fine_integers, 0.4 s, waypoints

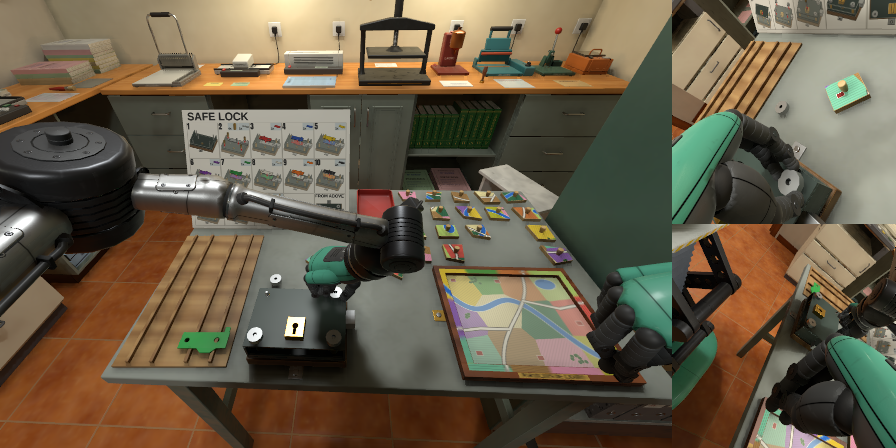R 295 -262 1002, 0 0 -100, -3 100 0, 0, tips 15 58 119, 22 45 123, 5 40 120, -10 42 57, -21 42 52. L 447 49 878, 0 0 -100, -42 -91 0, 16, tips 15 -30 124, 24 -61 125, 5 -61 125, -10 -43 56, -22 -42 51. Base. Head 6 34. Camera 142 9 1306, 75 9 -65, 11 -99 -1
29483,-26229,100192,397,-31410,51,0,1494,5821,11854,2197,4501,12309,496,4046,11990,-1026,4224,5734,-2126,4157,5213,44661,4885,87795,30677,-6735,73,1616,1493,-3017,12407,2434,-6131,12517,546,-6135,12485,-983,-4261,5591,-2158,-4154,5111,0,0,0,1096,5909

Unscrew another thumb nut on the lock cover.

29518,-26190,100242,398,-31412,55,0,1715,6459,11506,2059,4038,12120,504,4101,11987,-1020,4222,5742,-2162,4112,5233,44660,4908,87757,30701,-6727,20,1617,1528,-2888,12406,2437,-6153,12437,630,-6267,12485,-1008,-4258,5577,-2092,-4067,5186,-7,-1,-1,1095,5909
